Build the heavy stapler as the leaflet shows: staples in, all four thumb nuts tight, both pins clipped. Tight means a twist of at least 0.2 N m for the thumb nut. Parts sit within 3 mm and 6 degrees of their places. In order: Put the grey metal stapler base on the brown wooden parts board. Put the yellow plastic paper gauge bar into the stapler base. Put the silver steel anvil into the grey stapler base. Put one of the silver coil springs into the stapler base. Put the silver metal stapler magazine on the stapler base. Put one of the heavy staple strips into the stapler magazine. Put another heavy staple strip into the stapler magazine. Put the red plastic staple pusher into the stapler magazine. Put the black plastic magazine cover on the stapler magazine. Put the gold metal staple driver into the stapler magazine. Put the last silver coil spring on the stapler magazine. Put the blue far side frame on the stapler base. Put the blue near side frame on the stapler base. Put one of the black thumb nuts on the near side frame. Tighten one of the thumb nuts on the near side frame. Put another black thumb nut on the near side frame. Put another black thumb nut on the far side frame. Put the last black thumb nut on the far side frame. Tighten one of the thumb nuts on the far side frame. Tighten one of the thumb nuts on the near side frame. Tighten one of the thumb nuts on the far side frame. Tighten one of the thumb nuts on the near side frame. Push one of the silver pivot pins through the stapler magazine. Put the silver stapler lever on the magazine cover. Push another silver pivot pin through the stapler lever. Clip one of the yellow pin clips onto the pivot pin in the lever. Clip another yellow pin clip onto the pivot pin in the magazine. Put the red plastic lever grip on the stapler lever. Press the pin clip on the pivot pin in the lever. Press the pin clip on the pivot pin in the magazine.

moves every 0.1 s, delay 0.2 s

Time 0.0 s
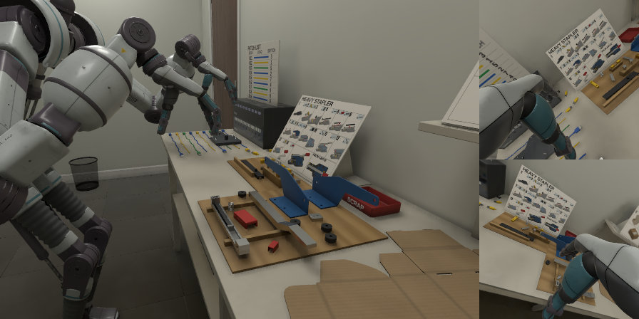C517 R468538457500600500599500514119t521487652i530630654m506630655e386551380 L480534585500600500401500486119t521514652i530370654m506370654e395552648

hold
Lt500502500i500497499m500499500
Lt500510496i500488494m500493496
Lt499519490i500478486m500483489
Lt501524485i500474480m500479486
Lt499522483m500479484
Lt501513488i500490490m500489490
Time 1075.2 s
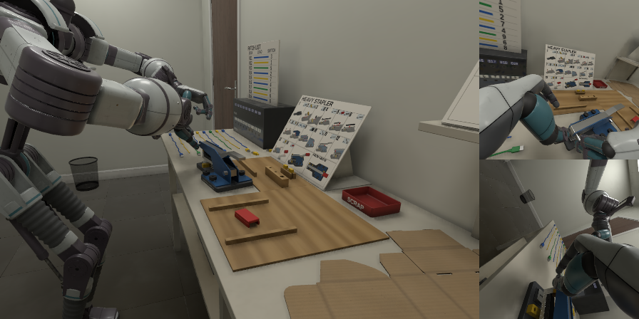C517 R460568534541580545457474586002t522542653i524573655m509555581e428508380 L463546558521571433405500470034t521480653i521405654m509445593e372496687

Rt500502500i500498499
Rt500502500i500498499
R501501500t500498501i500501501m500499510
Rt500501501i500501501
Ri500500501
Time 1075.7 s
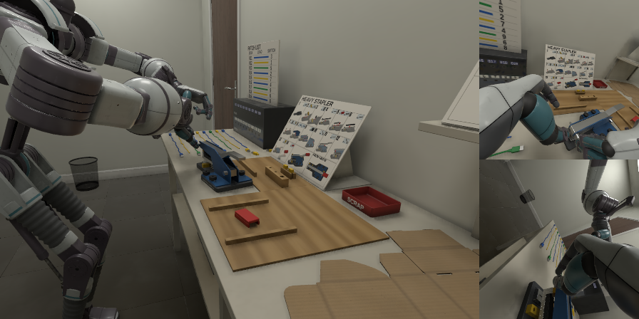C517 R460568534541580545457474586000t522546652i525569653m509555583e428508380 L463546558521571433405500470034t521480653i521405654m509445593e372496687

Rt500503501i500497501
Rt500499500
Ri500495500
R501499501t500502499i501497499
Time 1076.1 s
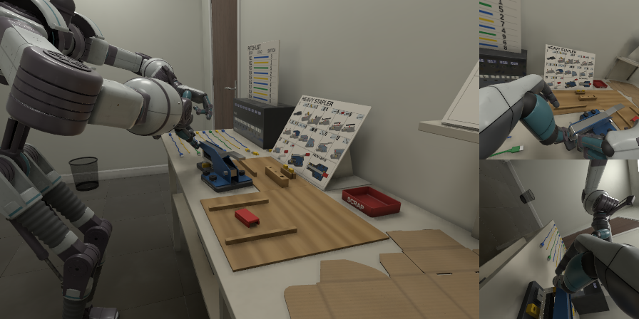C517 R460568534541580545457474586000t522546653i524570655m509554593e429508380 L463546558521571433405500470034t521480653i521405654m509445593e372496687

Rt500507499i501494498m500500497
R501500501t500510498i501494497m500499496
Rt500506499i500497499
Rt500506498m500500496
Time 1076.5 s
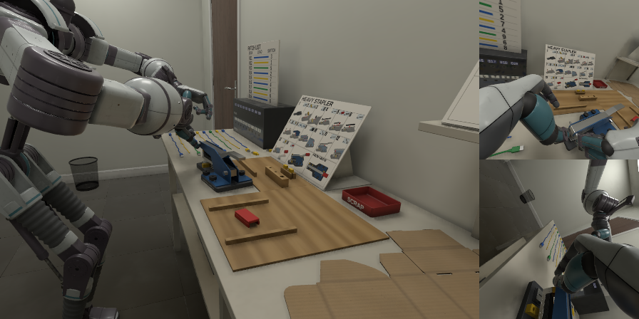C517 R460568534541580545457474586000t522547653i525565654m509554592e429508380 L463546558521571433405500470034t521480653i521405654m509445593e371496687

Rt500507498i501496499m500500496
R501500501i501494498m500500496
Rt500507498m500500496
Rt500506498i500496498m500500496
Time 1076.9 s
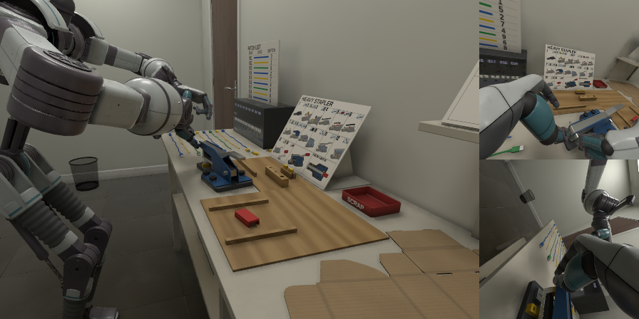C517 R461568534541580545457474586000t522548653i525565654m509554586e429508380 L463546558521571433405500470034t521480653i521405654m509445593e372496687

Rt500507498i501495498m500501497
Rt500508498i501494498m500501498
Rt500509498i501493498m500501498
Rt500509497m500501498
Rm500501498
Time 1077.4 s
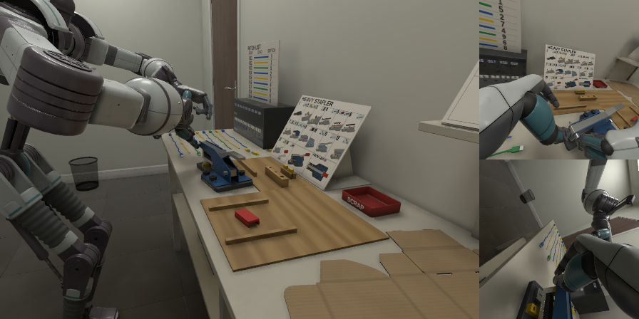C517 R461568534541580545457474586000t522548653i525565654m509554582e429508380 L463546558521571433405500470034t521480653i521405654m509445593e372496687

Rt500509497i501492497m500501498
hold
R500500501t501513496i502489496 L501501502499500500500
R499500500i502488496 L503502505
R496500498t501514495 L506505510497499499500
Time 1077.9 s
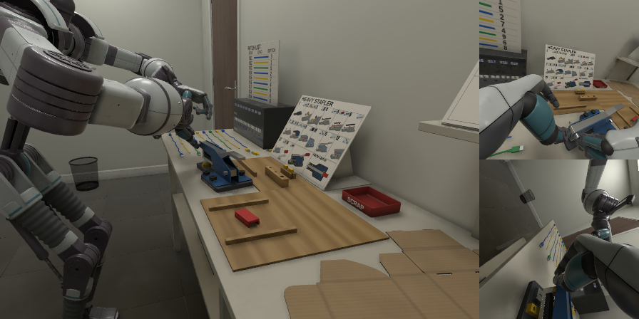C517 R461568534541580545457474586000t522549653i525565654m509556579e429508380 L463546558521571433405500470034t521480653i521405654m509445593e371496687

R492500496i502488495 L510508516495499498500
R491500491i502488495 L513511521494500498500
R495500482e488487486 L514513523493500497500
R502501472 L514515524492500497500
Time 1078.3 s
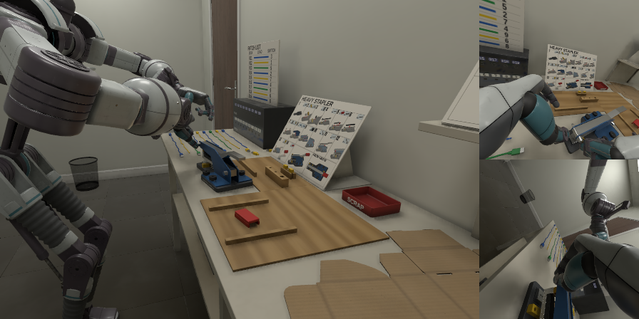C517 R459568533541580545457474586000t522550653i525564655m509556579e428508379 L466548562522568430405500469034t521480653i521405654m509445593e368496688

R508501466 L514519523492500498500
R511502463 L514521521493499498500
R512502462 L513523518493499497500
R512504462 L511525515493499497500
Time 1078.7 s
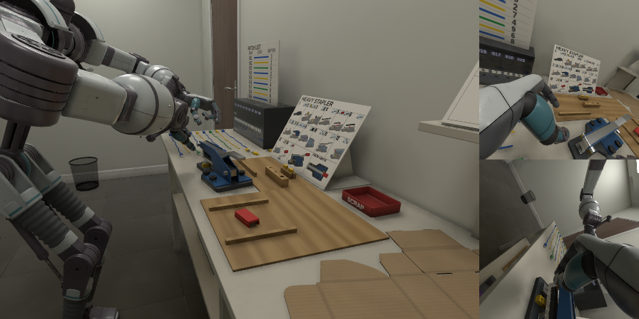C517 R459568523541579545457474586000t522550653i525564654m509556579e421502372 L471554570524560424405500470034t521480653i521405654m509445593e361497689

R514506463499499499500 L510526514493500498500e495518497
R518508464497498497500 L510526513494500498500
R522509466496498496500 L510526512494500498500
R524511468495498496500e492494495 L508524510494499498500
